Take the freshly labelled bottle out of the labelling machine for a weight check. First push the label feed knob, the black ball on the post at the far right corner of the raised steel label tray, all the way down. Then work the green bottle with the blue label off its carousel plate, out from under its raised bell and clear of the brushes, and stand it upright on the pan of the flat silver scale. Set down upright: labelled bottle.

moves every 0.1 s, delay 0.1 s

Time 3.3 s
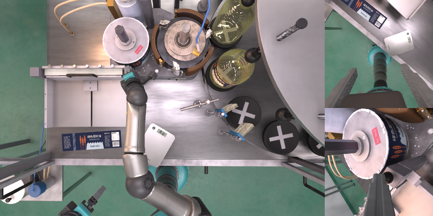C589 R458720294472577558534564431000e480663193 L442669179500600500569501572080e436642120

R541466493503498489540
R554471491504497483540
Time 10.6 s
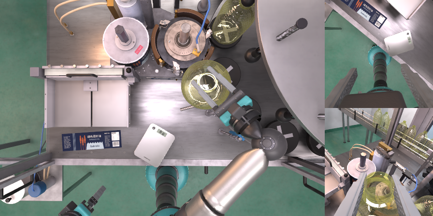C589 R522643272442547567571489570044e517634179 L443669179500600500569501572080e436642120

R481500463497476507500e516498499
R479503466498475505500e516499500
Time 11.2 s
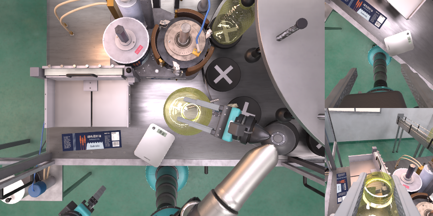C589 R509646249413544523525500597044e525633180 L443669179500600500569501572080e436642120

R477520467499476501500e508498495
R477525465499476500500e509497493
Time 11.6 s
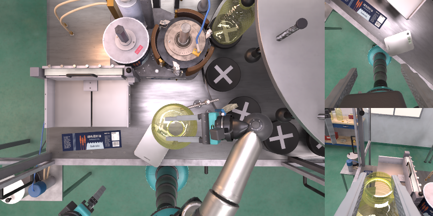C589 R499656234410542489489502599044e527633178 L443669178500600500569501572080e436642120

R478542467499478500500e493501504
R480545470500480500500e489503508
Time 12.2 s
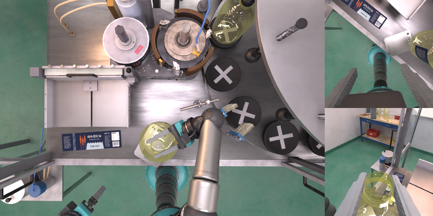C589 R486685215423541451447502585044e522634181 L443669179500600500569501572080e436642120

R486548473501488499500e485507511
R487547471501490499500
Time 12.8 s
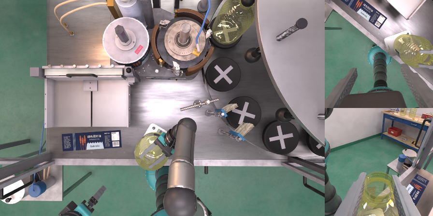C589 R478717196435542436430500571044e510640189 L443669179499600500569501572080e436642120

R494537482e477519512
R497529490e478519511
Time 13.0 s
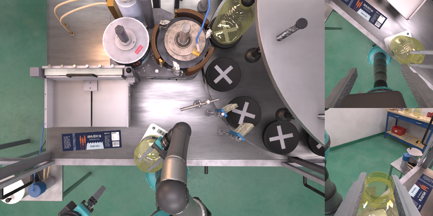C589 R476725191437542435428500569044e505644192 L442669179500600500569501572080e436642120

R498521496
R499512499
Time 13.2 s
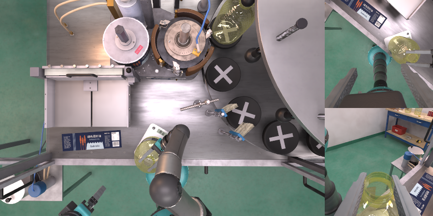C589 R476731189437542435428500569044e500648194 L443669179500600500569501572080e436642120

hold
hold
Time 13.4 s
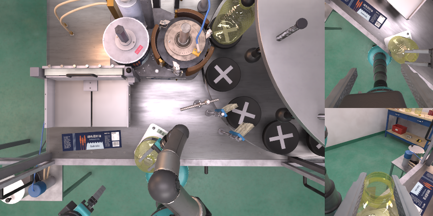C589 R476734189437542435428500569044e499650196 L443669179500600500569501572080e436642120

hold
hold
R500501500
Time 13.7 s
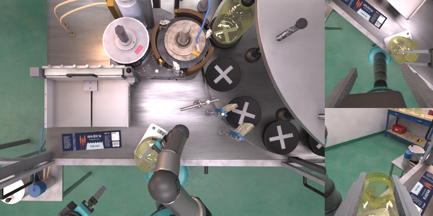C589 R476734189437542435428500569044e499650196 L443669179500600500569501572080e436642120

R500504500e494505501
R500505500e490508502
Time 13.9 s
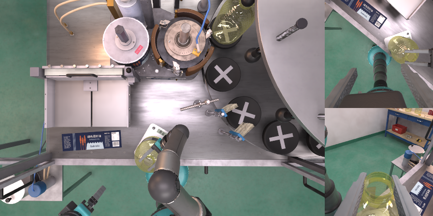C589 R476734189437542435428500569044e499650196 L443669179500600500569500572080e436642120

R500505500e489508502
R500506500e493506502
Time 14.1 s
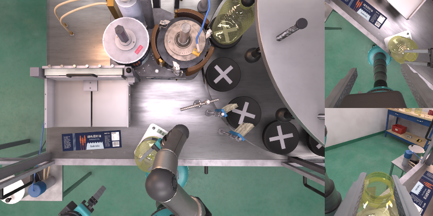C589 R476735189437542435428500569044e497652196 L443669179500600500569501572080e436642120

R500505500e497505503
R500505500
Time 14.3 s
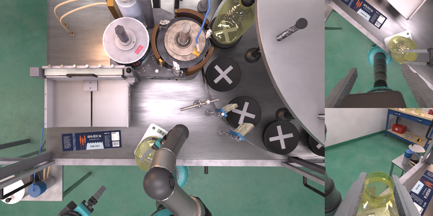C589 R475736189437542435428500569044e495653197 L443669179500600500569500572080e436642120

R500500500
hold
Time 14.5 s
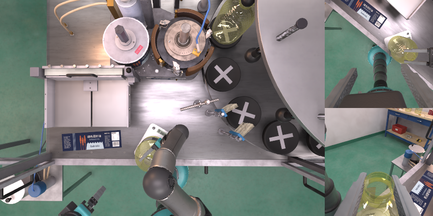C589 R475736188437542435428500569044e495654197 L443669178500600500569501572080e436642120

hold
hold
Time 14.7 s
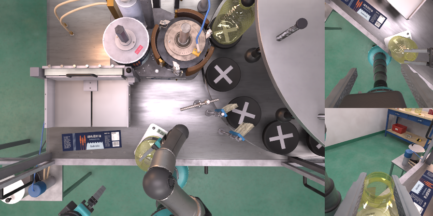C589 R475736189437542435428500569044e495653197 L443669179500600500569501572080e436642120

hold
hold
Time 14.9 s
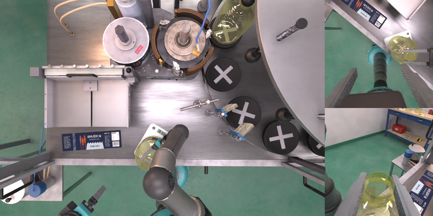C589 R476736189437542435428500569044e495653197 L443669179500600500569501572080e436642120

R501500501500500500522
hold
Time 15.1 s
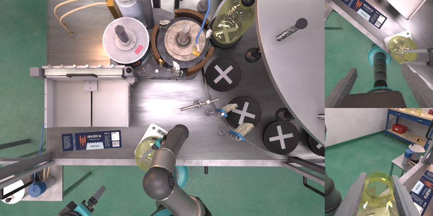C589 R475736189437542435428500569044e495653197 L443669179500600500569501572080e436642120

R500500500
hold
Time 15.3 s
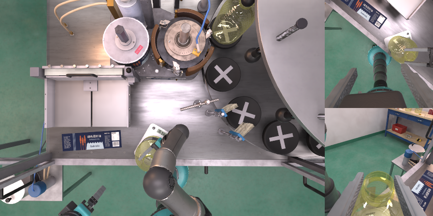C589 R476736189437542435428500569059e495653197 L443669179500600500569501572080e436642120

hold
hold
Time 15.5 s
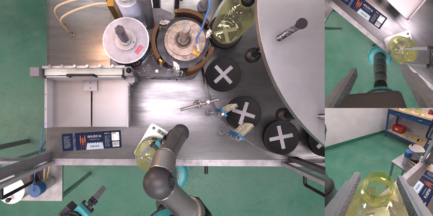C589 R476736189437542435428500569066e495653197 L443669179500600500569501572080e436642120

R501499501500500500514
R504496504
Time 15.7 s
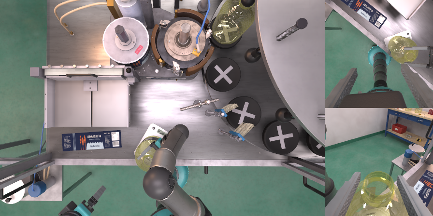C589 R476736189437542435428500569068e495653197 L443669179500600500569501572080e436642120

R508491508
R513484513
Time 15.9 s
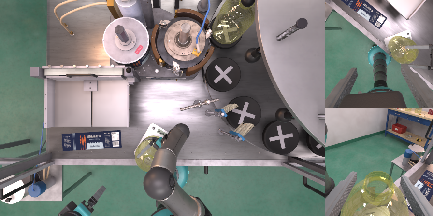C589 R477735190437542435428500569080e495653197 L443669179500600500569501572080e436642120

R517477517
R518472518
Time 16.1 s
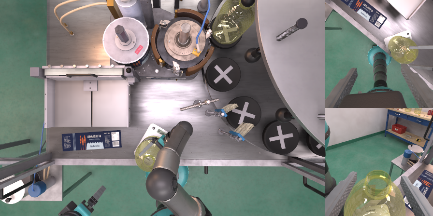C589 R480731193437543435428500570080e497652197 L443669179500600500569500572080e436642120

R517470518
R516470516
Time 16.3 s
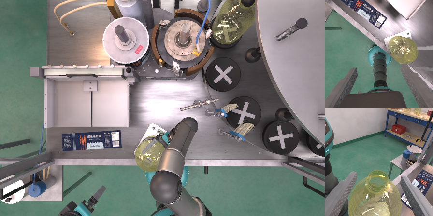C589 R484725197437543435428500569080e500649196 L443669179500600500569500572080e436642120

R514473513500500501500
R509480510
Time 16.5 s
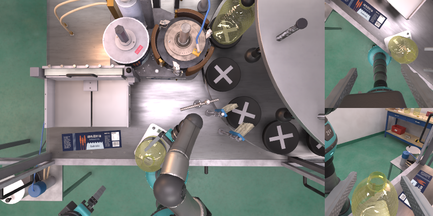C589 R487718201437543435428500570080e503647195 L443669179500600500569500572080e436642120

R505487506
R502494502
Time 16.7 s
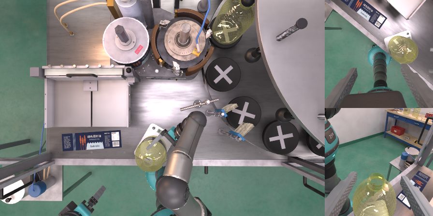C589 R489714203437543435428500570080e505646194 L443669179500600500569500572080e436642120

hold
R500500500
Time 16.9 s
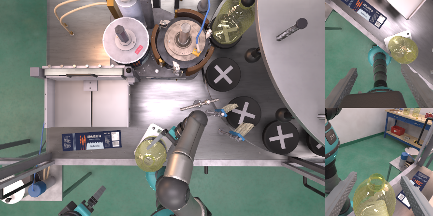C589 R489713203437543435428500570080e505645194 L443669179500600500569500572080e436642120

hold
hold
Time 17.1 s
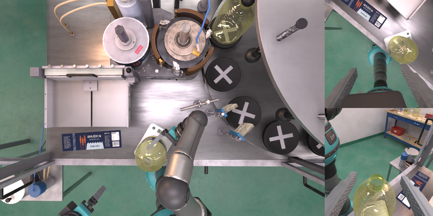C589 R490713203437542435428500570080e505645194 L443669179500600500569500572080e436642120

hold
hold
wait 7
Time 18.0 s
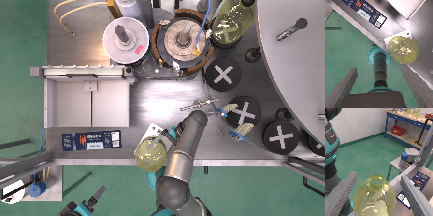C589 R490713203437542435428500570080e505645194 L443669179500600500569501572080e436642120

hold
hold
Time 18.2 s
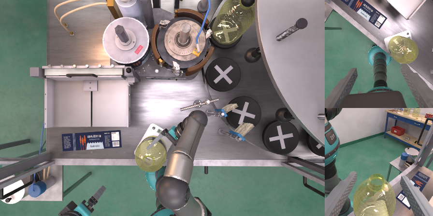C589 R490713203437542435428500570080e505645194 L443669179500600500569501572080e436642120

hold
hold
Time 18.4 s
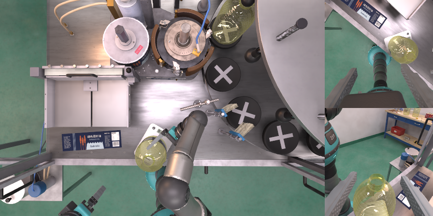C589 R489713203437542435428500570080e505645194 L443669179500600500569501572080e436642120

done
